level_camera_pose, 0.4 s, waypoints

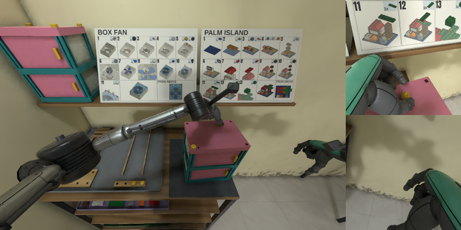R 504 422 254, -7 100 2, 27 0 96, 49, tips 15 3 125, 15 90 125, 6 43 74, -10 40 66, -21 39 60. L 196 316 378, 64 77 3, 3 2 -100, 16, tips 15 -25 124, 15 -68 126, 6 -44 75, -10 -40 66, -21 -39 59. Base. Head -6 36. Camera 1423, 0 61 79, 100 0 0
R626606314493600502527500596049t500500500i500500500m500500500r500500500l500500500 L549579344564577503503502400016t500500500i500500500m500500500r500500500l500500500 B500500500 E500500

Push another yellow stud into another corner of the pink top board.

R626606314493600502527500596048 L549580345564577504504502400016
